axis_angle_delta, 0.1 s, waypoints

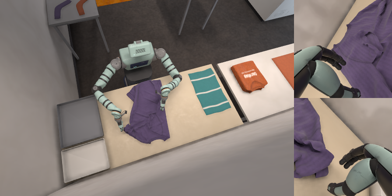R 685 -327 81, 0 0 -100, 99 -12 0, 43, tips 13 13 104, 18 68 105, 4 70 105. L 618 83 132, 0 0 -100, -94 34 0, 53, tips 13 -6 104, 18 -72 105, 3 -72 105. Base. Camera 937 -197 1430, -32 12 -94, 29 96 3

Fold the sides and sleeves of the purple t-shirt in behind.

right position: 0.6 0.0 -1.2; rotation: 0.01 0.02 -1.00 3.5; gripper: 3.3; thumb: 0.0 0.9 -0.1; index: 0.0 -0.6 0.0; middle: 0.0 -0.4 0.0
left position: 0.0 0.0 0.0; rotation: -0.61 0.04 -0.79 0.4; gripper: 5.2; thumb: 0.0 0.0 0.0; index: 0.0 0.0 0.0; middle: 0.0 0.0 0.0
base: 0.1 0.0 0.0
